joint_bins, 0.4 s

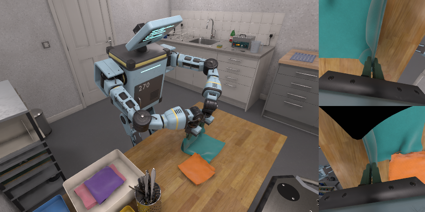R joints 77 9 -80 75 73 -93 -27, 444 -9 865, -19 1 -98, 98 2 -19, 5. L joints 99 27 -116 88 100 -69 -32, 432 152 852, -24 0 -97, -97 -2 24, 6. Torso joints 494. Base. Camera 917 -710 1651, -61 58 -54, 71 70 -4

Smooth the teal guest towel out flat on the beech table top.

135 133 132 146 128 121 139 12 143 134 126 149 116 134 145 13 128 128 128 128
